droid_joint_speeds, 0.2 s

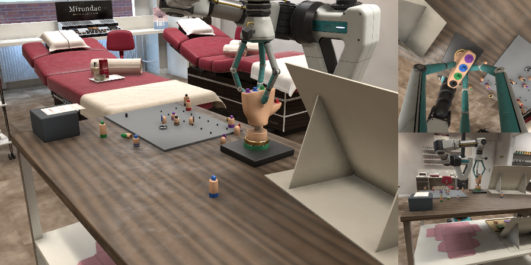R joints 109 22 -85 103 -76 98 -5, 427 27 1011, 0 -1 -100, -6 -100 1, 25, tips 0 -30 198, 10 9 197, -11 8 196. Torso joints 280. Base. Camera 1196 757 1285, -59 -74 -33, -78 63 -2

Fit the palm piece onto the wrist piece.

[-0.02, 0.01, -0.01, 0.01, -0.02, -0.02, 0.00, 0.94, 0.000, 0.000, 0.000, 0.000, 0.000, 0.000, 0.000, 0.000, 0.000, 0.000, 0.000, 0.000, 0.00]
